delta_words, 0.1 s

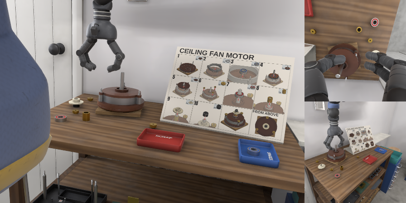R -177 181 1058, -1 100 0, -97 0 24, 50, tips 0 -37 160, 15 36 162, -15 36 161. Base. Camera 350, 2 26 96, 100 -7 0

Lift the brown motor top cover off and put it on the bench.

R right 32 up 19 away 27 tipaway 0 close 1t500500500i500500499m500500500 B500500500
